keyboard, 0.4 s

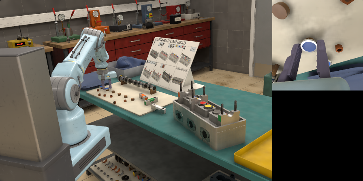R -235 501 1608, 0 100 0, -94 0 -34, 30. Base. Camera 535, -3 32 95, 100 9 0

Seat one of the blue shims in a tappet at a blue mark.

> r6 x29
